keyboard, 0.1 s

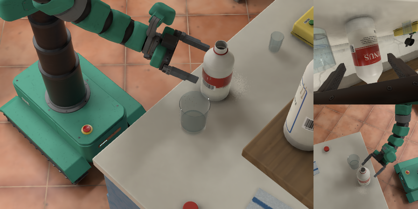R 100 1065 825, 92 25 -31, 32 0 95, 100. Camera 1171, -1 84 55, 100 1 0

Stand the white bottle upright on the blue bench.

> a6 r4 w1 j2
